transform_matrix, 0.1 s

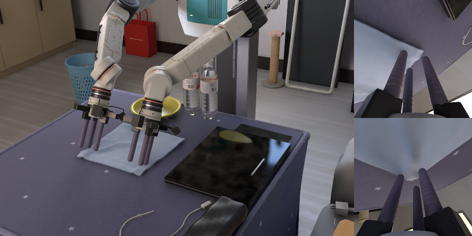R 905 -30 699, 52 0 -85, -10 99 -6, 40. L 904 168 699, 52 0 -85, 60 71 37, 40. Camera 1870 901 1460, -76 -46 -46, -51 86 -4
right matrix: -0.847 -0.095 0.524 0.905 -0.113 0.994 -0.002 -0.030 -0.520 -0.061 -0.852 0.699; gripper: 0.040
left matrix: -0.603 0.604 0.522 0.904 0.707 0.708 -0.002 0.168 -0.370 0.367 -0.853 0.699; gripper: 0.040

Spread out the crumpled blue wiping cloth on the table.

right matrix: -0.854 -0.096 0.511 0.900 -0.115 0.993 -0.005 -0.030 -0.507 -0.063 -0.859 0.706
left matrix: -0.607 0.608 0.513 0.900 0.707 0.707 0.000 0.167 -0.363 0.362 -0.859 0.706
